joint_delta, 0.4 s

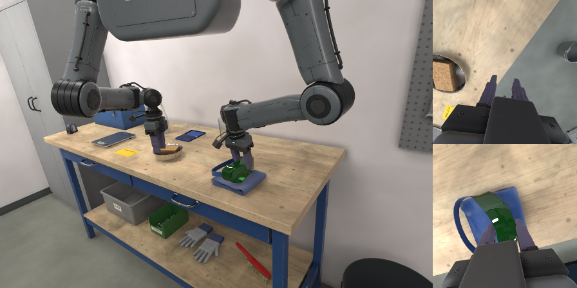R joints -4 25 -70 105 37 -78 56, 226 -76 89, 19 -7 -98, -35 -94 0, 45. L joints -39 -4 16 123 -52 -81 -44, 180 269 137, 0 0 -100, -98 -18 0, 35. Torso joints 757. Base. Camera -611 -398 528, 83 42 -37, 42 -90 -8

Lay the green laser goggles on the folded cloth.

R496495502486500514504529 B500500500
